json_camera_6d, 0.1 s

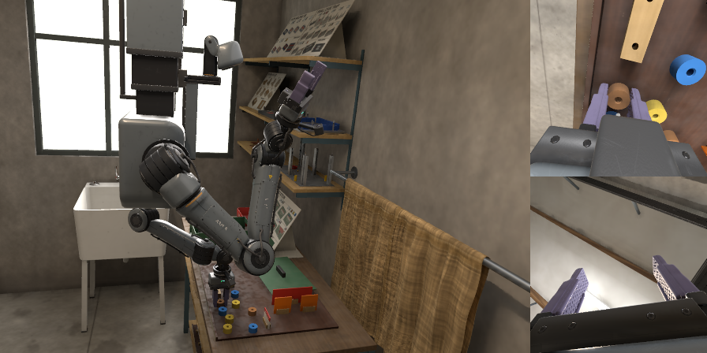R 120 -255 980, 41 -69 -59, 39 -46 80, 94. L -177 497 1572, -8 96 25, 95 -1 33, 31. Base. Camera 914, 8 -96 -25
{"right": {"position": [0.120, -0.255, 0.980], "rotation": [0.826, 0.557, -0.085, 0.390, -0.457, 0.799], "gripper": 0.094}, "left": {"position": [-0.177, 0.497, 1.572], "rotation": [-0.316, -0.264, 0.911, 0.946, -0.007, 0.325], "gripper": 0.031}, "base": [0.000, 0.000, 0.000]}

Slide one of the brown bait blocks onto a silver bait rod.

{"right": {"position": [0.120, -0.255, 0.980], "rotation": [0.826, 0.557, -0.085, 0.390, -0.457, 0.799], "gripper": 0.094}, "left": {"position": [-0.176, 0.485, 1.569], "rotation": [-0.315, -0.264, 0.911, 0.946, -0.008, 0.325], "gripper": 0.021}, "base": [0.000, 0.000, 0.000]}
